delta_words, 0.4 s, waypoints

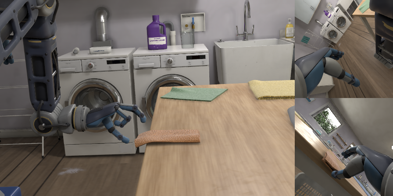R -53 286 936, 76 65 -6, 64 -76 -5, 56, tips 12 5 105, 20 74 105, 5 74 105, -9 34 56. L -370 103 961, 0 100 0, -7 0 -100, 81, tips 13 10 103, 18 -89 104, 3 -89 105, -11 -90 102. Camera 318, -1 22 98, 100 6 0

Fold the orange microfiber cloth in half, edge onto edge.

R right 15 down 21 near 1 tipnear 1 tipright 10 open 1t500500500i500500500m500501501r500500500 L right 0
